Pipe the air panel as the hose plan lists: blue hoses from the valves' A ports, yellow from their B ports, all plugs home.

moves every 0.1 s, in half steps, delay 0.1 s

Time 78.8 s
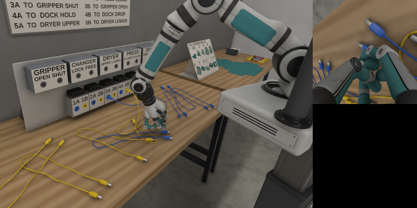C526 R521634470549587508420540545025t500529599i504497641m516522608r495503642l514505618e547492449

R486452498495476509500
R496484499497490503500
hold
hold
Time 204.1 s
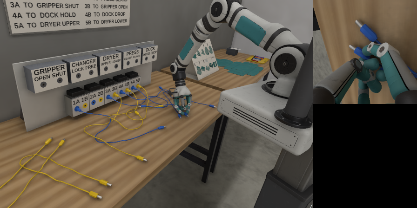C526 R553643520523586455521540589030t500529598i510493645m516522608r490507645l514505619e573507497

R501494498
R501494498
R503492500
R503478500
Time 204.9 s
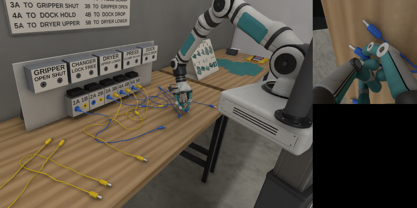C526 R553633519523587457516540590030t500529598i510493645m516522608r490507645l514505619e575497492

R482458493507472511500
R488478495503482508500
R498492499500494503500
hold
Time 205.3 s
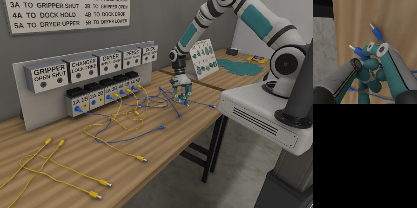C526 R550626519523590464499537593030t500529599i510493645m516522608r490507645l514505619e575492488

R503498500
hold
R493494496500490503500
R472486492503468508500
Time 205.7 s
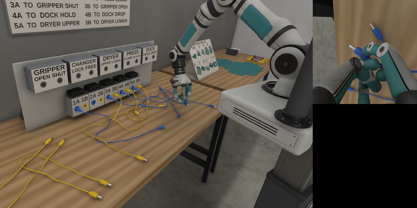C526 R550626519524590464498537593030t500529599i510493645m516522608r490507645l514505618e574492488

R452482485507448514500
R436486479508434518500
R426492479507428519500
R426496479506426518500
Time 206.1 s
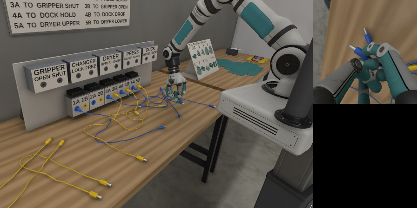C526 R537623516525594479456531585030t500529599i510493645m516522608r490507645l514505619e568488479

R428498480505424515500
R430498480507424514500
R430498480505424512500
R432496481505424512500
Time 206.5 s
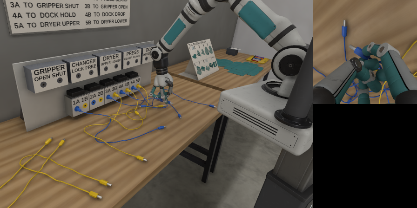C526 R521623512522598497414521546029t500528599i510493645m516522608r490507645l514505618e561487471

R432498481505424512500
R433498480507424511500
R433498480508424507500
R433498480508424507500
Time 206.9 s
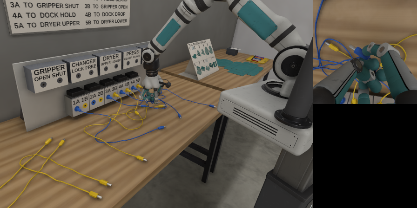C526 R505624508512599512401513491030t500529598i510493645m516522608r490507645l514505619e557487464

R432498481509424508500
R432498481510424506500
R428496480512424505500
R426496479515424505500
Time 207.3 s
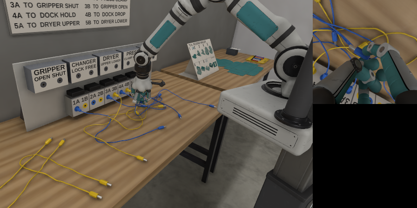C526 R489624504498598522422512438030t500529599i510493645m516522608r490507645l514505618e553489459

R425498480517426504500
R422500478517426504500
R415498477519426503500
R409498477522426505500
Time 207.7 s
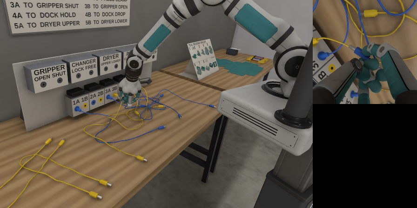C526 R470624500482594528468521408030t500529598i510493645m516522608r490507645l514505619e548493455

R403504481523430507500
R403514493523438507500
R411522508520450507500
R436526519512474505500
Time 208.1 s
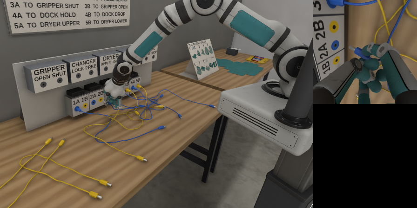C526 R448626497464588530515537408029t500529599i509492645m516522608r491508645l514505619e542504454

R463520521
R485508514
hold
hold
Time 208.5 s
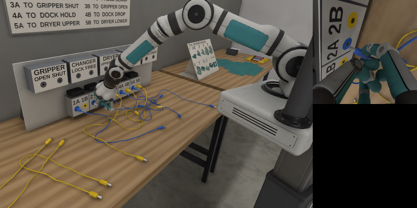C526 R440630500461587530521540411029t500529598i509492645m516522608r492508645l514505619e540511455

hold
hold
hold
hold
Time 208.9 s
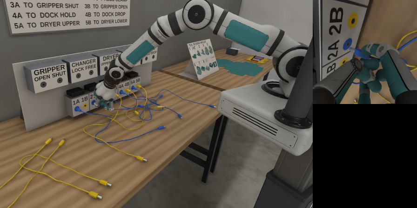C526 R440630500460587530521540411029t500529599i509491644m516522608r492509645l514505619e540511455

hold
R502498501498502499500
R499498502497504495500
R499498502497504495500
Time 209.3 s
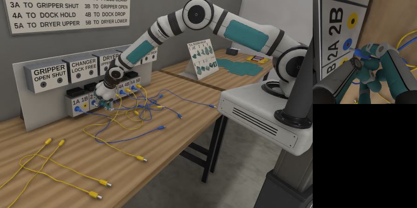C526 R440630501462587530520539410029t500529599i508491644m516522608r493509645l514505618e539512456

R500498500497504495500
R502498501497506495500
R499496502495506496500
R500496500495504496500
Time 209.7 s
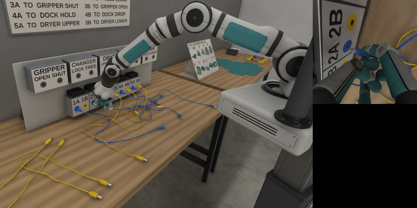C526 R439630501467590529518536408028t500529599i507492644m516522608r494508644l514505619e539514456

R499496502497504495500
R496498505
R495498506
R498496506
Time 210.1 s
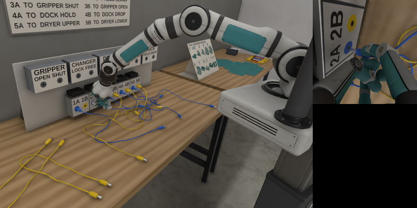C526 R438630502470591528517534407028t500528599i507492644m516522608r494508644l514505618e538517456

hold
hold
R500498500
hold
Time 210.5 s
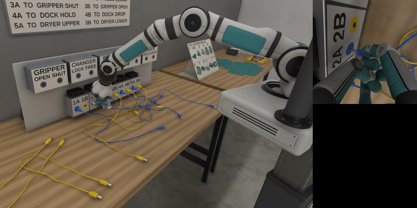C526 R438630502470591528517533407028t500529598i508492644m516522608r495509644l514505619e538518456

hold
R505496497
R507496495
R510494498
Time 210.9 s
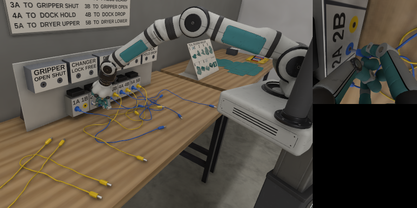C526 R438630502470591528517534407028t500529599i508492644m516522608r495508644l514505618e538517456

R509494502
R505494504
R500494503
R497496503
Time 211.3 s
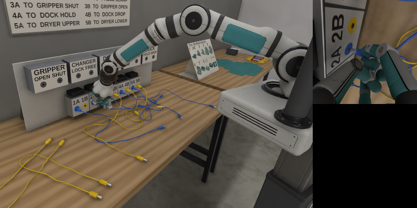C526 R439630502470591528517534407028t500529598i508492644m516522608r495508644l514505619e538516456

R497498503
hold
R502496501
hold
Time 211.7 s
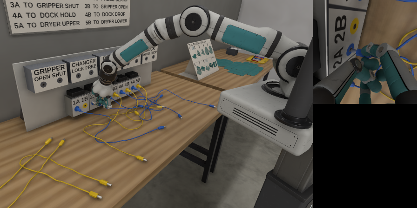C526 R438629503470591528517534407028t500529599i508492644m516522608r495508644l514505619e538517457

hold
R505498497
R508498494
R508496497
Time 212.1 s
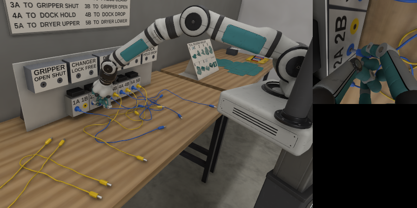C526 R439630502470591528517534407028t500529598i508492644m516522608r495508644l514505619e538516456

R506494500
R503494503
R500496503
R497498503
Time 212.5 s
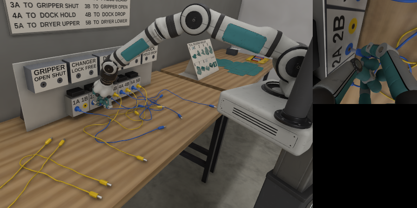C526 R439629503470591528517534407028t500529599i508492644m516522608r495508644l514505619e539516457

R497498503
hold
hold
hold
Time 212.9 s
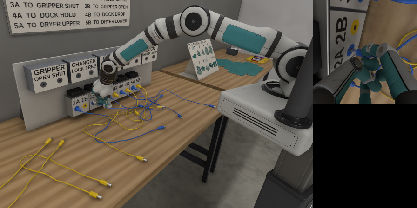C526 R438629503470591528517534407028t500529599i508492644m516522608r495508644l514505618e538516457

R505498497
R508498494
R507500492
R502500494
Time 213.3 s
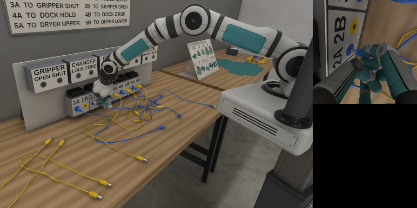C526 R439629502470591528517534407028t500529599i508492644m516522608r495508644l514505619e538515456

R500500497
R499498502
R497498503
R499498504
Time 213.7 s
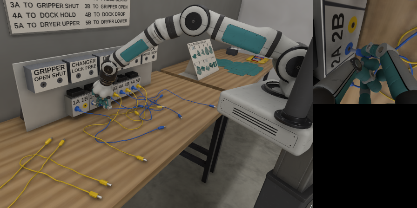C526 R438630502470591528517534407028t500528599i508492644m516522608r495508644l514505618e538517456

hold
hold
hold
R505498497
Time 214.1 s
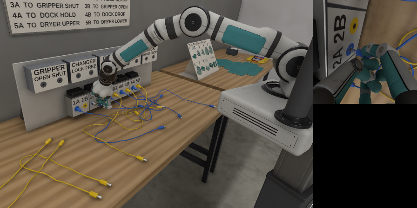C526 R438630502470591528517534407028t500529598i508492644m516522608r495509644l514505619e538517457

R511498493
R513498490
R512496492
R510496495
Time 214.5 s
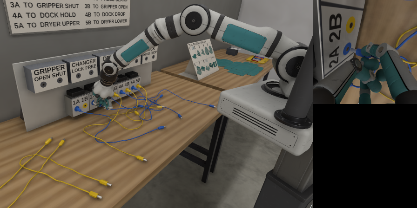C526 R440630501470591528517534407028t500529599i508492644m516522608r495508644l514505618e539514456

hold
hold
hold
R503494500502506501500
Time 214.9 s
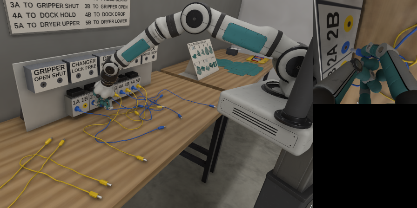C526 R440630501470591528517534407028t500529598i508492644m516522608r494508644l514505619e539514456

R502492501503510503500
R502492501503510503500
R502492501503510503500
R502492501502510504500
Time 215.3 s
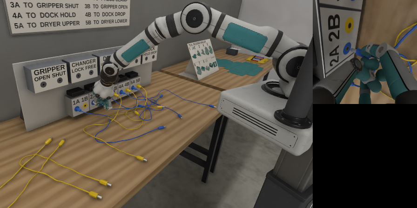C526 R440629501471590532509536407028t500529599i508492644m516522608r494508644l514505618e538514455

R502494501502508504500
R502496501503508503500
R500496500503508503500
R499496502503506503500
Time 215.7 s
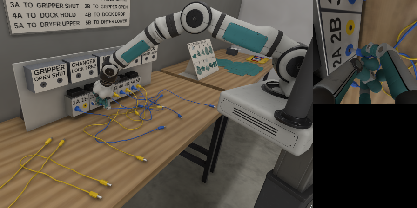C526 R440628502471589535502537407028t500529598i508492644m516522608r495508644l514505619e538514454

R499496502502506501500
R497496503
R495496506
hold
